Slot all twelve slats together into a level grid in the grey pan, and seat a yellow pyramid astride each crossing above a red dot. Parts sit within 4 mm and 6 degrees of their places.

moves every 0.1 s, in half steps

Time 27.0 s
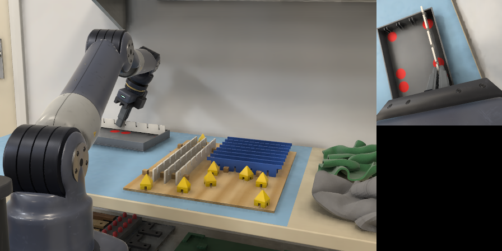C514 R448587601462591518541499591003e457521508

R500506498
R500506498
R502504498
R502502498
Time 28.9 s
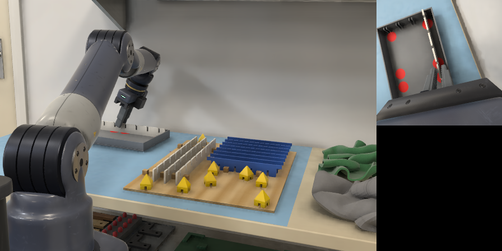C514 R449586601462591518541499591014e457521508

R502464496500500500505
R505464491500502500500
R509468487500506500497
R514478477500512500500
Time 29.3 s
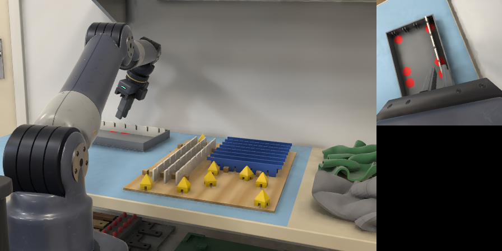C514 R450579599462591519544499590016e457517506

R519490468500518500500
R526496459500524500500
R528498455500526500500
R528498453500526500500
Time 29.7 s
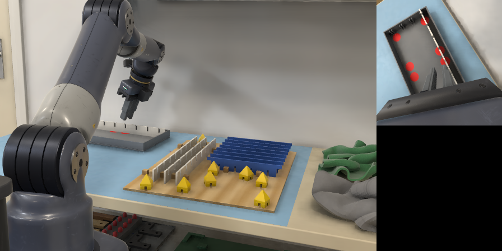C514 R455579592466591525558499582016e458504497

R530498451500528500500
R530498451500528500500
R528496453500526500500
R530496453500526500500
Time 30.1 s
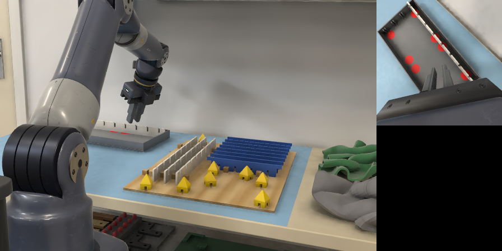C514 R462579580472590532575499566016e458494487

R530498451500528500500
R528498453500528500500
R530496455500526500500
R530496453498526500500
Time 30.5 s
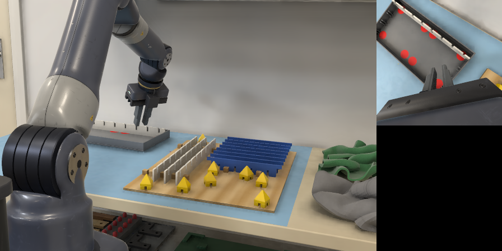C514 R469578570479590538587500549016e458486478

R528498453498526500500
R528500453500528500500
R530500451500528500500
R532500451500526500500
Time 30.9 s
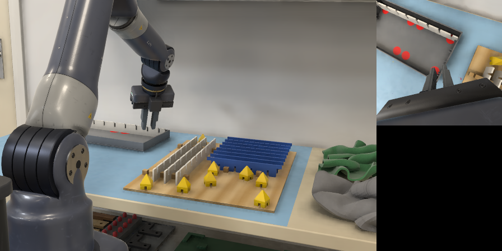C514 R475578560487590541596500529016e458481470

R532500451500526500500
R530498451500526500500
R531498449498528500500
R532500451498528500500
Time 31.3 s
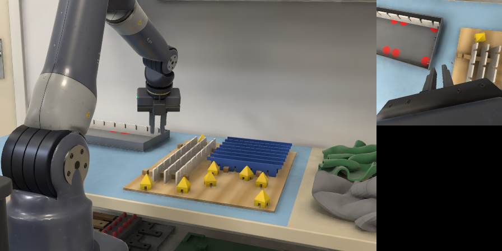C514 R482578549496590542600500509016e457477462

R532500453500526498500
R532498453500526498500
R532498451500528500500
R530498451500528500500
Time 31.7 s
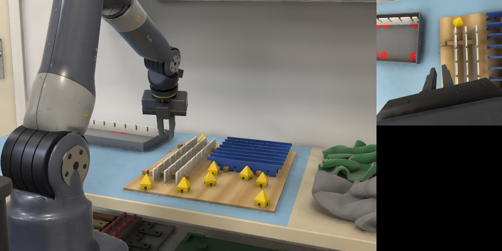C514 R489579539505590542599500488016e456474455

R530498451500526500500
R528500453498526500500
R524502460498524500500
R517508470500518500500
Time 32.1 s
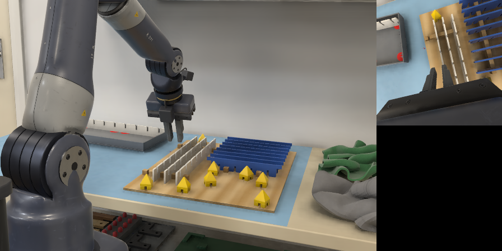C514 R495579530513591540595500470016e455472449

R512514479500512500500
R507522485
R503526494
R502528498
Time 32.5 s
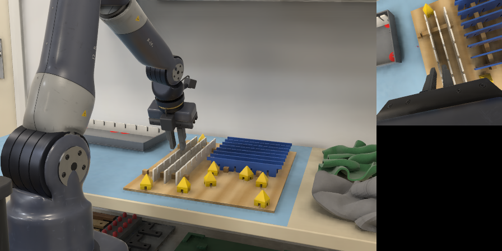C514 R496584527514591540594500466016e456473450

R502528498
R502524500
R500518500
R500510500
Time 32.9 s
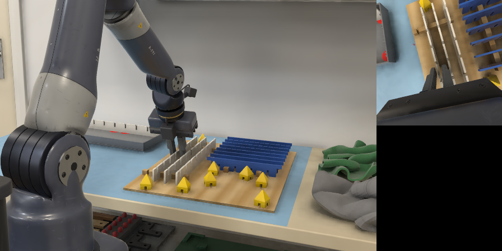C514 R496589527514591540594500466016e459474454

hold
hold
R500498498500500500484
hold
hold
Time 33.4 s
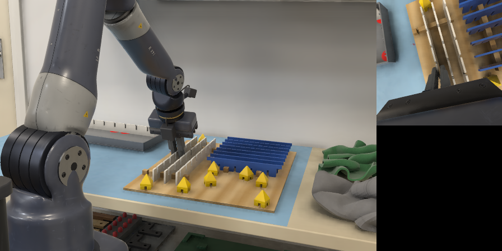C514 R496589527514591540594500466005e459474454

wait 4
R500500500
hold
hold
R500490500
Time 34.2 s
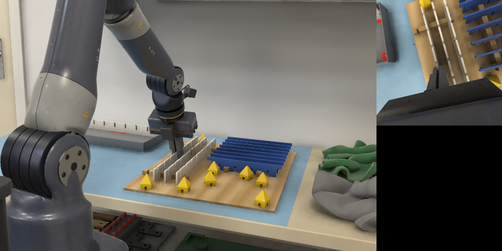C514 R496589527514591540594500466003e459474454

R500480500
R500470500
R502466500
R500464502
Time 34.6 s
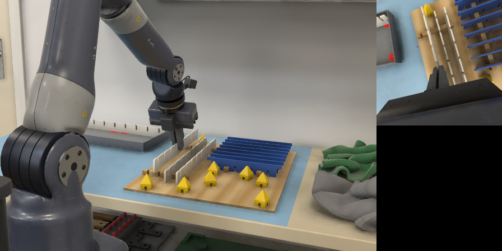C514 R497582528514591540594500466003e457473451

R498464504
R491474511500494500500
R486484517500486500500
R476494526500480500500
